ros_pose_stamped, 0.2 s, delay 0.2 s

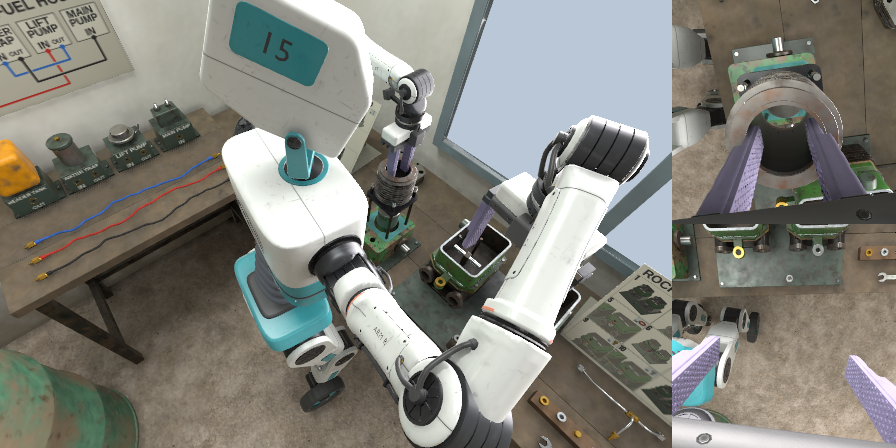R 248 -365 535, 0 0 -100, 0 -100 0, 128. L 369 44 344, 0 0 -100, 98 17 0, 44. Base. Camera -118 -462 1036, 29 51 -81, 87 -49 1
right_pose: {position: {x: 0.2483, y: -0.3645, z: 0.5355}, orientation: {x: 1.000, y: 0.000, z: -0.001, w: 0.000}}
right_gripper: {position: 0.1280}
left_pose: {position: {x: 0.3694, y: 0.0442, z: 0.3444}, orientation: {x: -0.642, y: -0.766, z: 0.002, w: 0.000}}
left_gripper: {position: 0.0442}
base: {forward: 0.0000, left: 0.0000, turn_left: 0.000}

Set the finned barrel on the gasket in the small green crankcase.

right_pose: {position: {x: 0.2466, y: -0.3650, z: 0.5358}, orientation: {x: 1.000, y: 0.000, z: 0.000, w: 0.000}}
left_pose: {position: {x: 0.3685, y: 0.0438, z: 0.3091}, orientation: {x: -0.642, y: -0.767, z: 0.002, w: 0.001}}
left_gripper: {position: 0.0617}
base: {forward: -0.0002, left: 0.0000, turn_left: 0.000}
